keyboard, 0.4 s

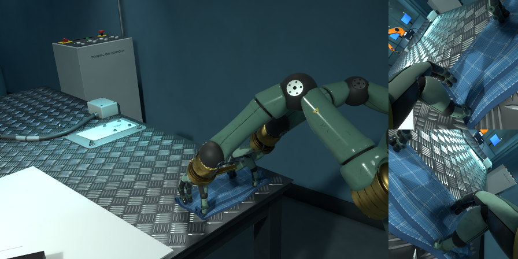R 95 531 946, -1 100 1, -71 -2 71, 61, tips 12 0 104, 18 75 105, 4 74 105. L -33 530 832, -1 100 2, 57 2 -82, 51, tips 13 -5 105, 18 -68 106, 3 -69 105. Camera 1344, -3 37 93, 100 7 0

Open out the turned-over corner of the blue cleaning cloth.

R> d13 r24 i2 j2 x15 thumb 0 12 1 index 0 -7 0 middle 0 -5 0 L> k1 l1 x13 thumb 0 -4 0 index 0 1 0 middle 0 2 0
